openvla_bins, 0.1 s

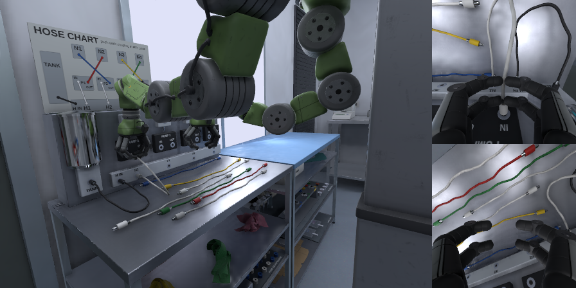R -56 17 848, -3 97 24, -93 7 -37, 36, tips 19 -26 130, 18 26 131, -18 26 131, -18 -26 131. L -301 54 800, -2 97 23, -65 17 -74, 1, tips 18 8 131, 18 -9 131, -18 -10 131, -18 9 130. Base. Camera 1163, -5 -98 -18

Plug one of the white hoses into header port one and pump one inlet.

128 128 128 128 128 128 72 128 128 128 128 128 128 128 128 128 128 128 128 127 128 129 128 128 128 0 128 128 128 128 128 128 128 128 128 128 128 128 128 128 128
